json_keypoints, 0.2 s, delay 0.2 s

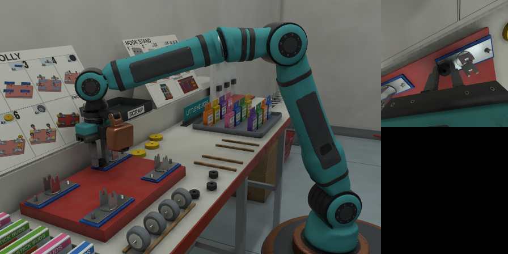R 684 458 54, -1 0 -100, -24 -97 0, 26. Base. Camera 38 1196 447, 41 -86 -30, -90 -43 -2
{"arm": {"points": [684.9, 457.5, 173.8, 689.3, 480.3, 53.8, 678.2, 435.7, 53.8]}, "base": [0.0, 0.0, 0.000]}

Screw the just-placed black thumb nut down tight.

{"arm": {"points": [684.3, 456.6, 173.1, 694.9, 471.9, 53.1, 671.8, 442.8, 53.1]}}
